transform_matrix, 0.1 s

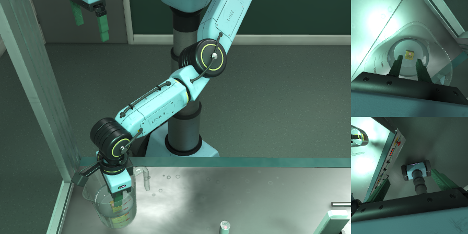R 419 43 361, 0 0 -100, 0 -100 0, 110. L 610 339 81, 10 -3 -99, -29 -96 0, 36. Camera 809 765 800, -50 -51 -70, -71 70 0
right matrix: 1.000 0.001 0.000 0.419 0.001 -1.000 0.000 0.043 0.000 0.000 -1.000 0.361; gripper: 0.110
left matrix: 0.952 -0.288 0.102 0.610 -0.286 -0.958 -0.031 0.339 0.106 0.001 -0.994 0.081; gripper: 0.036

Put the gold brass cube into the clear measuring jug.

left matrix: 0.952 -0.288 0.102 0.610 -0.286 -0.958 -0.032 0.339 0.107 0.001 -0.994 0.106
